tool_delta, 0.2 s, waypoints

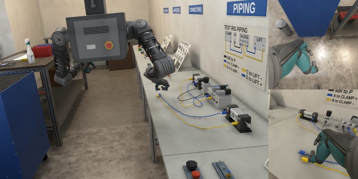R 159 589 1732, -8 90 43, 99 1 17, 13, tips 18 28 106, 18 67 108, 6 43 75, -10 41 66. L -407 457 2004, 28 80 53, 84 -47 26, 13, tips 17 -27 106, 17 -67 108, 6 -44 74, -10 -41 66. Base. Camera 1447, -3 31 95, 100 9 0

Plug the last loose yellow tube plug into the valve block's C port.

R479479512502498494501t500500500i500500500m500500500r500500500 L500500500500500500501t500500500i501500500m500500500r500500500 B500500500
